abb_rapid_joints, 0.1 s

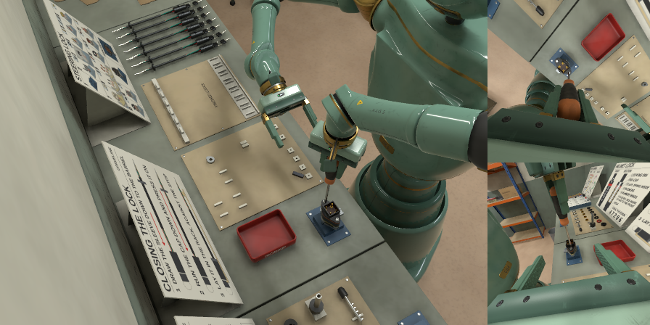R joints 67 64 -77 124 -60 37 -77, 387 -82 996, 2 94 -35, 100 -1 1, 95. L joints 141 17 -124 117 141 -69 128, 387 65 1034, 0 -1 -100, 51 -86 1, 29. Torso joints 305. Base. Camera 793 514 1919, -22 -52 -82, -89 45 -5
T_ROB_R: MoveAbsJ [67.1,63.9,-77.1,124.3,-60.0,37.5,-76.5], vmax, fine, tool0;
T_ROB_R: g_MoveTo 95.4;
T_ROB_L: MoveAbsJ [140.6,17.4,-123.8,117.2,141.0,-69.1,128.3], vmax, fine, tool0;
T_ROB_L: g_MoveTo 28.9;
Set_torso [304.9];
Set_base [0.0,0.0,0.0];

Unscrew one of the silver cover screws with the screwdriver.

T_ROB_R: MoveAbsJ [67.1,63.9,-77.1,124.2,-60.0,37.5,-76.6], vmax, fine, tool0;
T_ROB_L: MoveAbsJ [135.1,20.2,-117.7,116.7,138.7,-76.4,107.5], vmax, fine, tool0;
T_ROB_L: g_MoveTo 0.0;
